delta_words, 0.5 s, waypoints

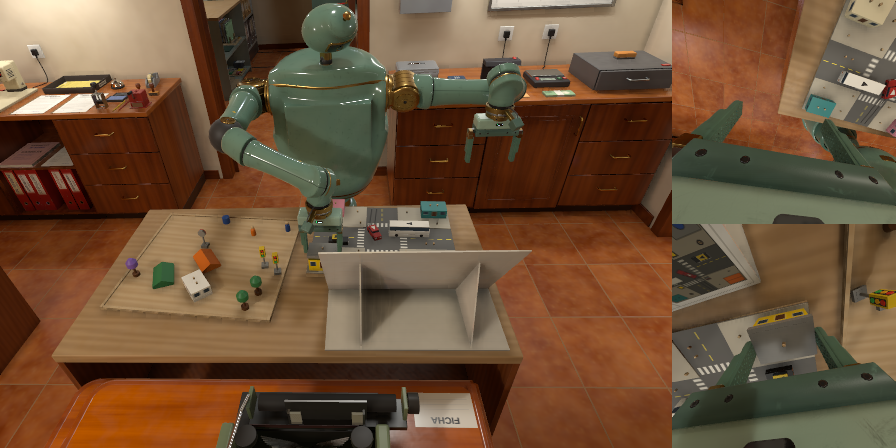R -68 732 853, 0 100 0, -100 0 8, 81. L 405 570 1031, 0 100 0, -100 0 2, 110. Base. Camera 812, -3 61 79, 100 4 0

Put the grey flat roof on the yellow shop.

R down 9 away 1 close 10 L right 0 B500500500
